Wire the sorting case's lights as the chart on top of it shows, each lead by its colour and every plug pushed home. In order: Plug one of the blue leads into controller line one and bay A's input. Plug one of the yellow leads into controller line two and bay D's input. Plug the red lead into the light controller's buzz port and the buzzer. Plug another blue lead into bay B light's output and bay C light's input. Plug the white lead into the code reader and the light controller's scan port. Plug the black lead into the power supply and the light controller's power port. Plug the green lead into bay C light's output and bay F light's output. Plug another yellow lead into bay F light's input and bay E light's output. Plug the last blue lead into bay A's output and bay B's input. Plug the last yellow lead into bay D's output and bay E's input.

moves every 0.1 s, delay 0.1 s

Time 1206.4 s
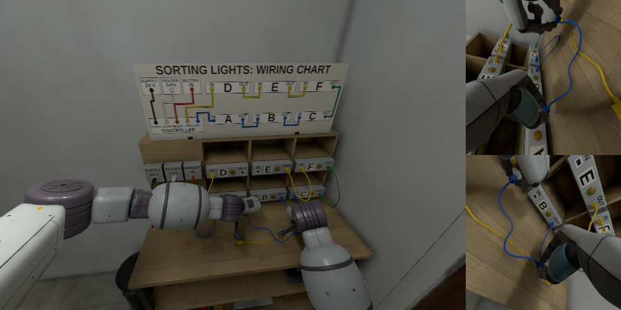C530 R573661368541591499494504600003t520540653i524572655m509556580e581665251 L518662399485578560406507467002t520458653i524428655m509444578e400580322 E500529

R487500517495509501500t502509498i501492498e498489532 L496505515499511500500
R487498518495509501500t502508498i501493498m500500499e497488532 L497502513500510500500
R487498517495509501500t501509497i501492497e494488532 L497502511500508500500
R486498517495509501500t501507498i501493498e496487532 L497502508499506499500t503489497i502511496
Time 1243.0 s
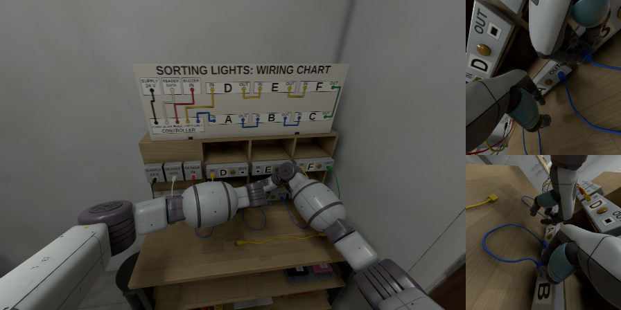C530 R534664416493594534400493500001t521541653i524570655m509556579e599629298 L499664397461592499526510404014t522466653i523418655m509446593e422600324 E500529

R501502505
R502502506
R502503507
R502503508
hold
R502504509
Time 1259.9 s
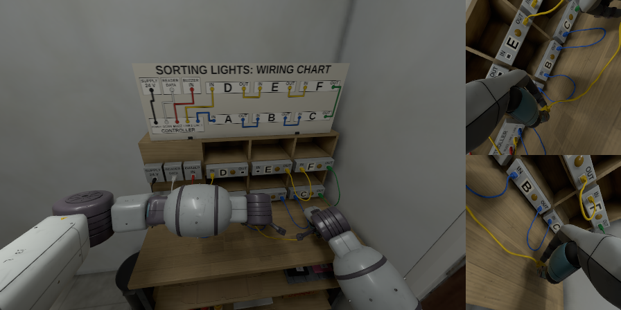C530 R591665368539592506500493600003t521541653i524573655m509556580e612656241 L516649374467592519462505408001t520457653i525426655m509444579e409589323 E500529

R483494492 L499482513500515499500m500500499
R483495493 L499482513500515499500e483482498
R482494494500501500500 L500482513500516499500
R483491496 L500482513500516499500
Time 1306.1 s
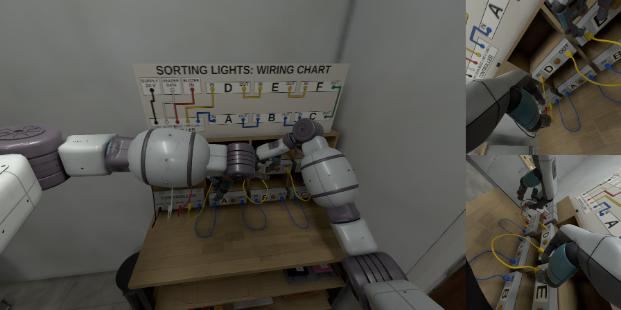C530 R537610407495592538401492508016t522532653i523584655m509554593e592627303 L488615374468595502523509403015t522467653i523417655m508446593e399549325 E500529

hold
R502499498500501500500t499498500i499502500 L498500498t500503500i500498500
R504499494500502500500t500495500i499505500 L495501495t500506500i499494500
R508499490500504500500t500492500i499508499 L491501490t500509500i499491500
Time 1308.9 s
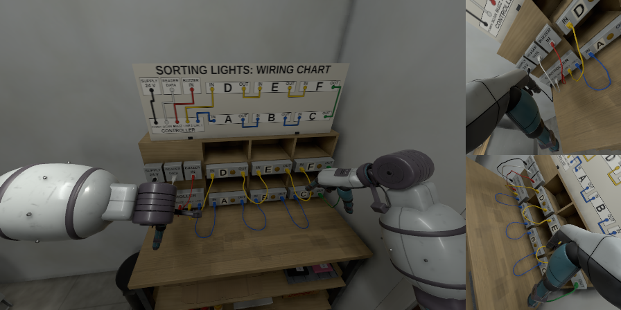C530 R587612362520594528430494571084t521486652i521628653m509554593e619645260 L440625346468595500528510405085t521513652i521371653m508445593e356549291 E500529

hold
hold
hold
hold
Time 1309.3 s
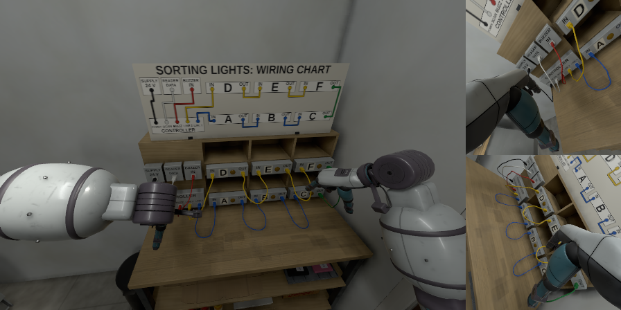C530 R587612362520594529430493571084t521486652i521628653m509554593e619645260 L440625346468595500528510405085t521513652i521371653m508445593e356549291 E500529

hold
hold
hold
hold
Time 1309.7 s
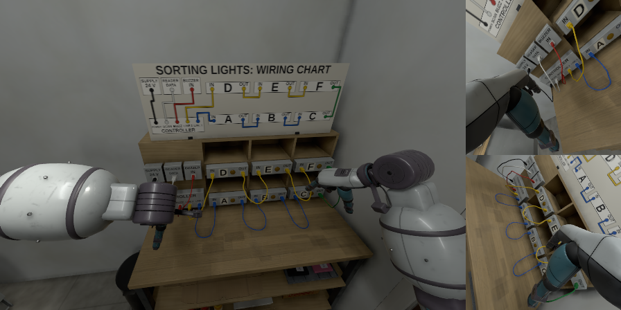C530 R587612362520594528430493571084t521486652i521628653m509554593e619645260 L440625346468595500528510405085t521513652i521371653m508445593e356549291 E500529

hold
hold
hold
hold
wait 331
done
